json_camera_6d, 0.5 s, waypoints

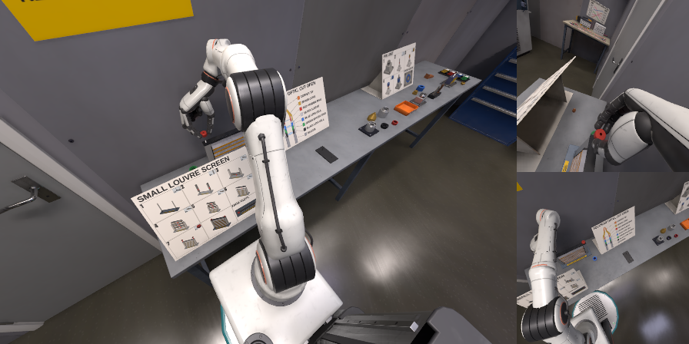R -230 -168 778, 7 71 70, -94 28 -19, 19, tips 21 45 176, 34 84 178, 9 86 177, -14 61 79, -31 60 72. Base. Head -34 52. Camera 778, 0 -62 -79
{"arm": {"position": [-0.230, -0.168, 0.778], "rotation": [0.333, 0.647, -0.686, -0.940, 0.282, -0.190], "gripper": 0.019, "thumb": [0.021, 0.045, 0.176], "index": [0.034, 0.084, 0.178], "middle": [0.009, 0.086, 0.177], "ring": [-0.014, 0.061, 0.079], "little": [-0.031, 0.060, 0.072]}, "base": [0.000, 0.000, 0.000], "head": [-0.592, 0.907]}

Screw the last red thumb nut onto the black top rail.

{"arm": {"position": [-0.230, -0.163, 0.786], "rotation": [0.273, 0.633, -0.725, -0.960, 0.229, -0.162], "gripper": 0.004, "thumb": [0.023, 0.058, 0.172], "index": [0.033, 0.077, 0.176], "middle": [0.008, 0.080, 0.174], "ring": [-0.014, 0.062, 0.079], "little": [-0.031, 0.060, 0.072]}, "base": [0.000, 0.000, 0.000], "head": [-0.592, 0.907]}
